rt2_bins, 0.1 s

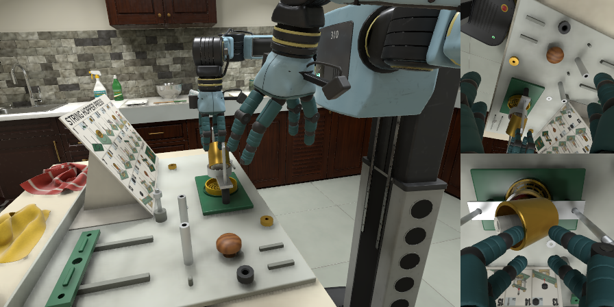R 420 17 171, 3 0 -100, -17 99 0, 23, tips 19 -20 131, 19 19 131, -19 20 131, -19 -19 131. L 315 279 250, 13 -22 -97, 85 52 0, 112, tips 18 66 131, 19 -66 131, -19 -66 131, -19 66 131. Base. Camera 398 680 377, -3 -94 -34, -100 5 -4

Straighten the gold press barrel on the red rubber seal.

0 128 128 127 128 128 128 228 128 129 127 128 127 127 128 128 128 128 129 127 128 128 128 128 128 128 0 128 128 128 128 128 128 128 128 128 128 128 128 128 128 128
